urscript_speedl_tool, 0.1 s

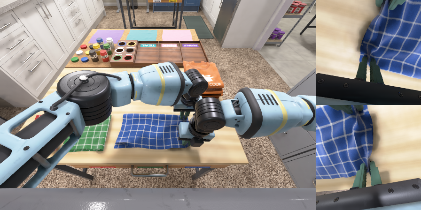R 116 497 190, -11 99 0, 99 11 0, 11. L 118 497 311, 0 100 0, -100 0 0, 9. Base. Head 0 53. Camera 1270, 0 80 61, 100 0 0

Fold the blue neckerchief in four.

speedl(in_tool([0.001, -0.009, 0.003, 0.11, 0.02, -0.01]), a=5) # right
rq_move(238) # right
speedl(in_tool([-0.001, 0.016, -0.001, 0.06, -0.05, 0.00]), a=5) # left
rq_move(241) # left
set_base([0.000, 0.000, 0.00])
set_head([0.00, 0.00])
